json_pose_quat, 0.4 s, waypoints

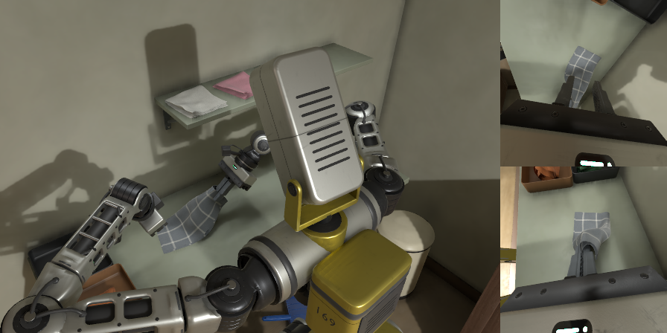R 452 -44 123, 16 69 -70, 99 -8 15, 2. L 411 180 197, 39 -34 -85, 92 10 38, 35. Base. Camera -303 468 917, 61 -52 -60, -65 -76 0
{"right": {"position": [0.452, -0.044, 0.123], "rotation": [0.207, -0.657, -0.647, -0.326], "gripper": 0.002}, "left": {"position": [0.411, 0.180, 0.197], "rotation": [0.270, 0.672, 0.690, 0.013], "gripper": 0.035}, "base": [0.000, 0.000, 0.000]}

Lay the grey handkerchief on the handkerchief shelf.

{"right": {"position": [0.437, -0.036, 0.164], "rotation": [0.095, -0.618, -0.720, -0.303], "gripper": 0.000}, "left": {"position": [0.406, 0.190, 0.200], "rotation": [0.265, 0.673, 0.691, 0.015]}}
